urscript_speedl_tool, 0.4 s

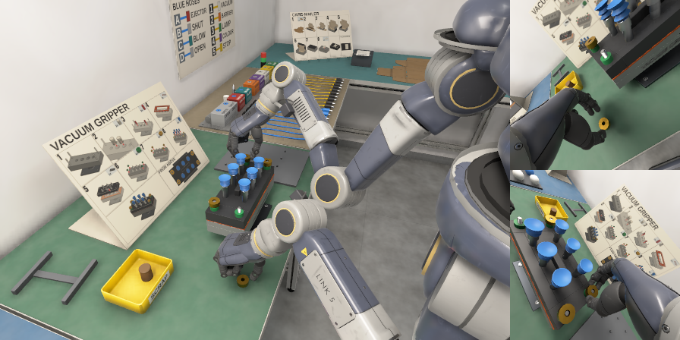R -23 476 747, 0 100 0, -99 0 -17, 17, tips 15 30 124, 24 61 125, 6 62 125, -10 40 63, -21 39 57. L -25 567 434, 0 100 0, 92 0 -39, 36, tips 16 -21 124, 24 -72 126, 6 -73 125, -10 -40 66, -21 -39 60. Base. Camera 1411, 0 57 82, 100 0 0

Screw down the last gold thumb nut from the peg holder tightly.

speedl(in_tool([0.000, 0.001, 0.000, 0.00, 0.01, 0.97]), a=5) # right
rq_move(250) # right
set_thumb([0.000, 0.000, 0.000]) # right
set_index([-0.002, -0.005, -0.003]) # right
set_middle([0.001, -0.003, -0.002]) # right
set_ring([0.000, 0.000, -0.008]) # right
set_little([0.001, 0.002, -0.007]) # right
speedl(in_tool([0.000, 0.000, 0.000, 0.00, 0.00, 0.00]), a=5) # left
rq_move(158) # left
set_thumb([0.000, 0.000, 0.000]) # left
set_index([0.000, 0.000, 0.000]) # left
set_middle([0.000, 0.000, 0.000]) # left
set_ring([0.000, 0.000, 0.000]) # left
set_little([0.000, 0.000, 0.000]) # left
set_base([0.000, 0.000, 0.000])
